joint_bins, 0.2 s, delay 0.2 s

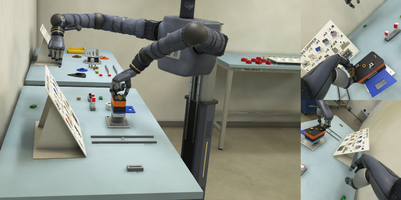R joints 96 59 -93 84 117 -64 -44, 579 -288 1088, 0 0 -100, 45 89 0, 10, tips 16 29 125, 15 65 125, 7 44 74, -10 40 66, -21 39 60. L joints 105 32 -119 128 47 -55 83, 438 39 996, 0 1 -100, -86 51 1, 14, tips 16 -32 124, 24 -61 126, 7 -62 125, -10 -40 62, -21 -40 56. Torso joints 754. Base. Camera 1465 1550 1490, -60 -76 -27, -79 60 8

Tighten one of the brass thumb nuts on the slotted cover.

128 128 128 128 128 128 128 28 128 128 128 128 128 128 128 128 128 128 128 128 128 128 128 141 123 111 116 192 165 37 1 128 128 128 128 128 128 128 128 128 128 128 128 128 128 127 128 128 128 128
